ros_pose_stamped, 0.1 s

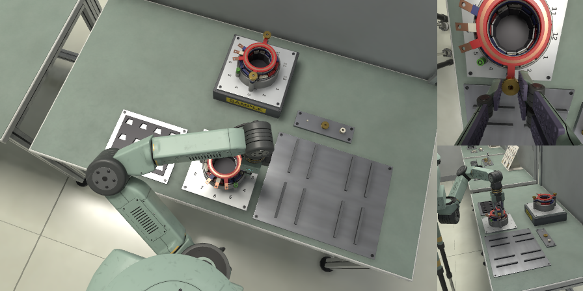R 546 -27 130, 0 0 -100, 100 6 0, 23. Base. Camera 246 -37 1193, 30 11 -95, 33 -94 0
pose: {position: {x: 0.5456, y: -0.0272, z: 0.1305}, orientation: {x: -0.686, y: -0.728, z: -0.001, w: 0.001}}
gripper: {position: 0.0234}
base: {forward: 0.0000, left: 0.0000, turn_left: 0.000}

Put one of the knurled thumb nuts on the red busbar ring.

pose: {position: {x: 0.5456, y: -0.0267, z: 0.1234}, orientation: {x: -0.640, y: -0.768, z: -0.002, w: 0.001}}
gripper: {position: 0.0178}
base: {forward: 0.0001, left: -0.0001, turn_left: 0.000}
